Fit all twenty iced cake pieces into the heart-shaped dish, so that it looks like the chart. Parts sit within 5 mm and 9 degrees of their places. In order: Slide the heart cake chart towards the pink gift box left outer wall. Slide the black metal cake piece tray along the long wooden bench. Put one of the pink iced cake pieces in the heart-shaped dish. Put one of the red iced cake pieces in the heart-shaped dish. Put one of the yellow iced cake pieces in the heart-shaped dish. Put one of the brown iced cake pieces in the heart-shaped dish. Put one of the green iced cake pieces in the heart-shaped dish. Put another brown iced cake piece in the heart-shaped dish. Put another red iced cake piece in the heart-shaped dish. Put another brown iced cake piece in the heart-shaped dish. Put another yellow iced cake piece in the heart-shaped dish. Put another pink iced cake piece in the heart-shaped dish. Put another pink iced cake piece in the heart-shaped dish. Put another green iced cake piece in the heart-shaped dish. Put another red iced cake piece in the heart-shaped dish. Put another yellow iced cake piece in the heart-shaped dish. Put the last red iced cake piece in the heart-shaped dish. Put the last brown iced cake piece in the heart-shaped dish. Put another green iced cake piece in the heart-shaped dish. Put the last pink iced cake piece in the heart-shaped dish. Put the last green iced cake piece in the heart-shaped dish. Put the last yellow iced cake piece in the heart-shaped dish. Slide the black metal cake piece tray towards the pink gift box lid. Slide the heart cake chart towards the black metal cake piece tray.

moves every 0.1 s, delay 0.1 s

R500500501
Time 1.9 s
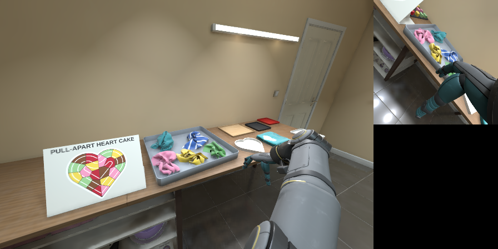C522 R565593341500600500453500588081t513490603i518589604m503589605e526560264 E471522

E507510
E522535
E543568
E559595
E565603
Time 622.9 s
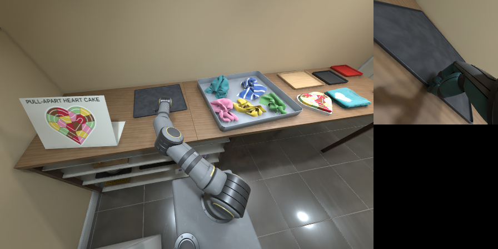C552 R460666406499600503484497599000t513534604i518544606m503546605e481600305 E490552

R495502502i499491496m500496499e499508500
Re498507499
R498502501500499500500
hold
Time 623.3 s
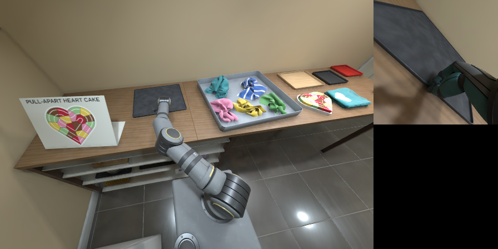C552 R459666407499600503484497599000t513534604i517544606m503546605e481602305 E490552

hold
hold
hold
R500500501
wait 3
R501500500
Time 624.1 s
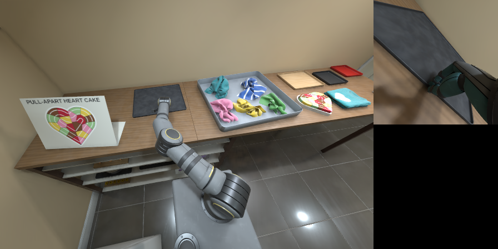C552 R458667407499600503483497599000t513534604i517545606m503546605e480603305 E490552

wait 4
Rt503517493i499491497
Rt501508497i500496499m500498499
Rt500499500i501500500m500501500
Rt500499500i500501500
Rt500499500i500502500m500502500
Rt500498500i500503500m500502500
Rt500497500i500505500m500504500
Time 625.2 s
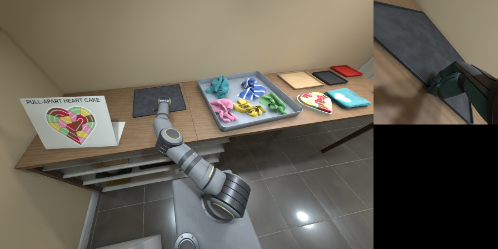C552 R458667407499600503483497599002t512532605i518546606m503548606e480603305 E490552

Rt500495500i500508500m500504500
Ri500508499
hold
hold
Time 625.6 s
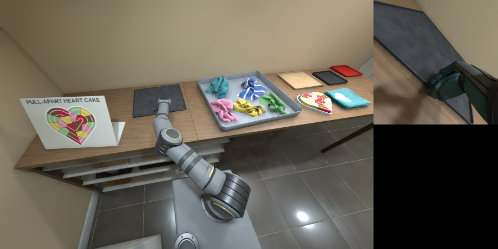C552 R458667407499600503483497599012t512528605i518553605m503551605e480603305 E490552

Ri500499500
Ri500497501
hold
Rm501502500
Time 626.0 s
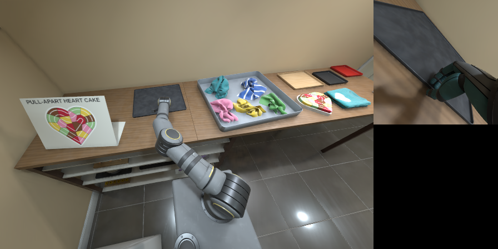C552 R458667407499600503483497599013t512527605i518553605m503551605e480603305 E490552

Rm500501500
hold
Ri500499499
R501498500
R501495500t500499500i500500499
R502485499t500497500i500503500m500502500
R502474496t500499500i500502501m500501500
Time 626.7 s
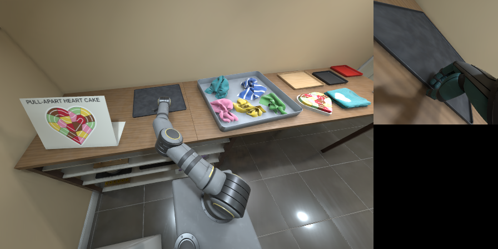C552 R459666406499600503483497599013t512527605i518552605m503552605e481602305 E490552

R503462491t500494500i500507501m500506500
R504454484t500498500i500502500m500502500
R504450479t500494500i500505500m500505500
R505448477t500498500i500503500
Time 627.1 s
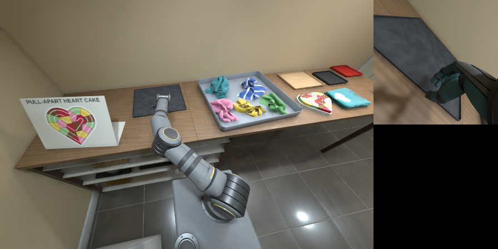C552 R459655404499600503483497599021t512523605i518556605m503557605e479597302 E490552

R505450478t500495500i500505500m500505500
R505454479t501498500i500502500m500503500
R504463483t501495500i500504500m500504500
R503473487t500490500i500509500m500508500
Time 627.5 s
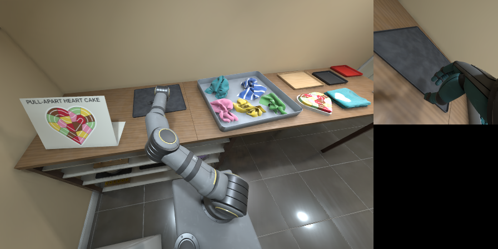C552 R460640397499600503483497599030t513519605i518561605m503561605e478586294 E490552

R502483493t500489500i500511500m500510500
hold
R501496499
Rt500498500
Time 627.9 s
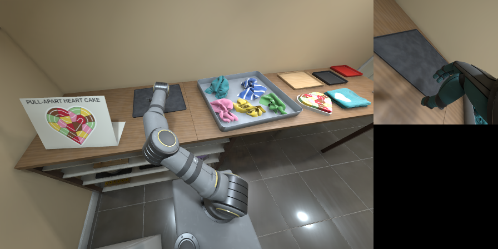C552 R461635394499600503483497599051t513508605i518572606m503571605e478583290 E490552

hold
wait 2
B506501500
B519504500
B532508500
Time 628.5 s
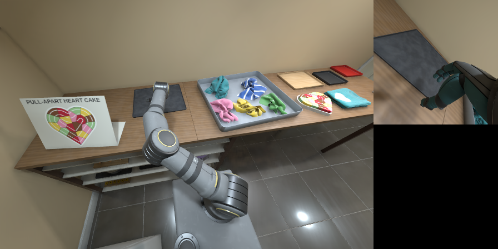C552 R460635395499600503483497599053t513507605i518572606m503572605e478583291 E490552

B538509499
B532507499
B517504500
hold
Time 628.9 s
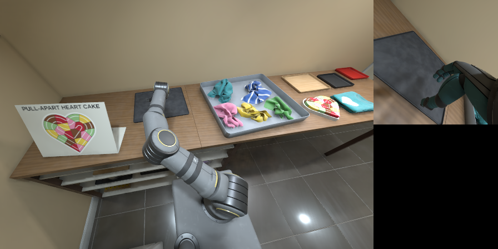C552 R461635394499600503483497599053t513507605i518572606m503572605e478583289 E490552

hold
hold
hold
hold
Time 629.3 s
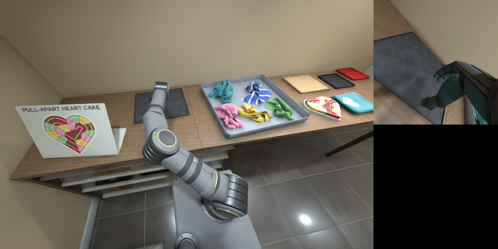C552 R460635394499600503483497599053t513507605i518572606m503572605e478583290 E490552

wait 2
R500499500500500501500
R496499499500500504500
R490497498500501509500
R482495497500501515500
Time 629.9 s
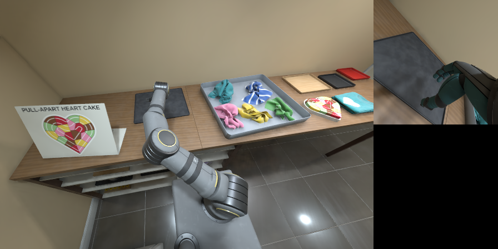C552 R460635394498600503484497599053t513507605i518572606m503572605e478582290 E490552

R474492496500502521500e503493497
R467488495499503527500e503491496
R462482494499505532500e504489494
R459476493498507538500e506485493
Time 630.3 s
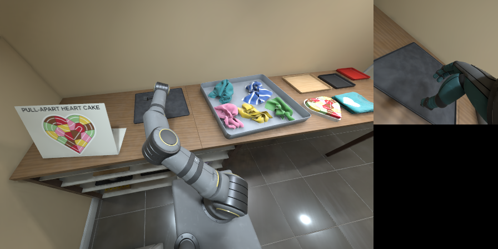C552 R452633393480598503486494599053t513507605i518572606m503572605e479580289 E490552

R458470492498509542500e508483492
R460464493496512546500e510481491
R464458494496515548500
R472455498495518548500
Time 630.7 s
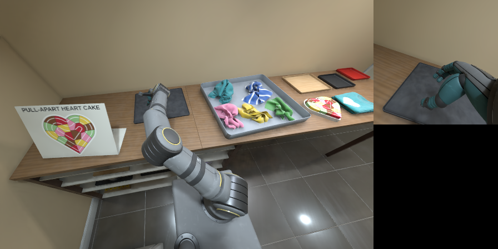C552 R438624391442581505498492600053t513506605i518572606m503572605e481575287 E490552

R482455502495521546500e514480492
R495460508496524541500e515481495
R508469514496527532500e516482498
R521482519496530520500e516484501
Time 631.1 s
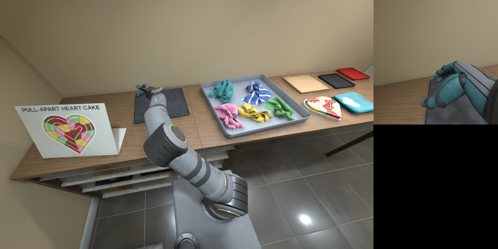C552 R430610392413545518520500598053t513506605i518572606m503572605e485569284 E490552

R531498521493530507500e515487505
R533513516488526495500e515490507
R530525508482518486500e514493509
R522532497477509481500e513494510
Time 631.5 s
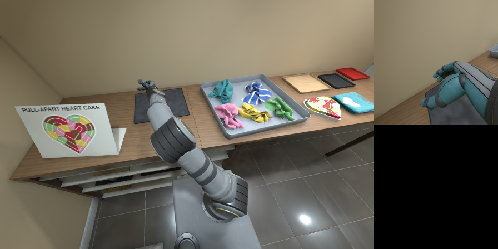C552 R437606398416534543548510587053t513506605i518572605m503572605e490565285 E490552

R511534485474498481500e513495511
R500531474472489483500e513495511
R489525465472480488500e513496510
R481516459474474493500e512496509
